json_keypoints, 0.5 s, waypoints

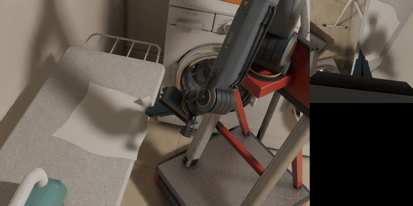R 500 -29 906, 24 -68 -69, 59 -46 66, 2. Camera 961 637 1765, -41 -57 -71, -85 52 6
{"arm": {"points": [470.8, 52.7, 989.0, 493.3, -24.2, 899.0, 506.2, -34.2, 913.5]}}

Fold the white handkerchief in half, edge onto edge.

{"arm": {"points": [512.1, 27.7, 1016.9, 502.0, -29.5, 911.5, 517.2, -40.7, 918.0]}}
